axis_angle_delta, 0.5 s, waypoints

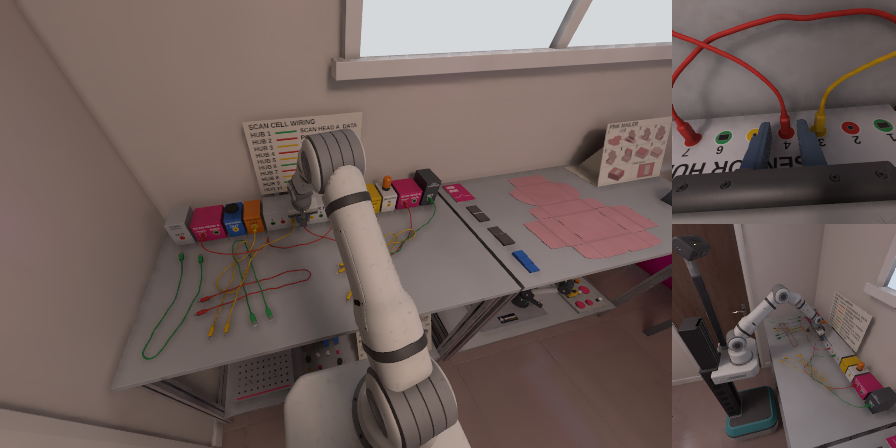R 727 104 60, 36 1 -93, -1 100 0, 28. Base. Camera 5 132 727, 70 -16 -70, -22 -97 0

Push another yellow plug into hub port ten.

position: -8.2 -4.0 4.5; rotation: 0.01 -0.17 0.99 10.8
